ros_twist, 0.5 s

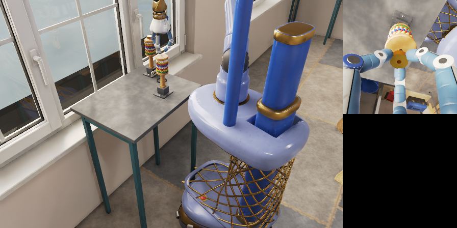R 391 127 1042, 0 0 -100, -100 -8 0, 22, tips 0 -20 146, 16 10 145, -16 9 145. Base. Camera -609 892 1609, 62 -51 -60, -64 -76 -2

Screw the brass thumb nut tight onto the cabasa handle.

twist: {linear: {x: -0.002, y: -0.002, z: -0.006}, angular: {x: 0.00, y: 0.00, z: 0.00}}
gripper: {position: 0.007}
thumb: {thumb_x: 0.000, thumb_y: 0.000, thumb_z: 0.000}
index: {index_x: 0.000, index_y: 0.000, index_z: 0.000}
middle: {middle_x: 0.000, middle_y: 0.000, middle_z: 0.000}
cmd_vel: {linear: {x: 0.000, y: 0.000}, angular: {z: 0.000}}
